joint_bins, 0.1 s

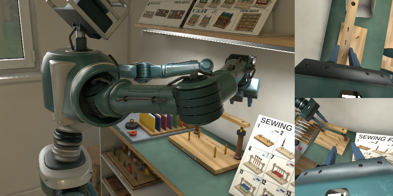R joints 123 68 -113 110 104 -49 -1, 520 -237 326, 54 46 -71, 65 -76 1, 47. L joints 78 9 -61 47 86 -82 -51, 624 13 196, 5 -50 -87, -99 -10 0, 29. Torso joints 450. Base. Camera -128 -950 615, 37 88 -30, 92 -38 2

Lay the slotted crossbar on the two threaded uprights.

128 128 128 128 128 128 128 108 126 128 127 128 128 130 127 3 128 128 128 128
